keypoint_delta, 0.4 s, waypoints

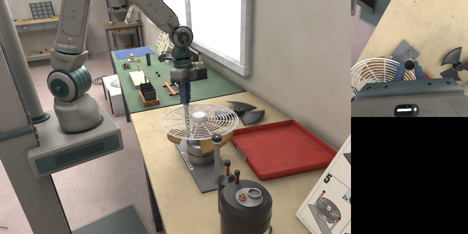R 4 384 928, 0 100 0, 49 -1 87, 25. Camera 560, -4 44 90, 100 8 0

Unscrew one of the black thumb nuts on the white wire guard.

R500500500510500508491500493
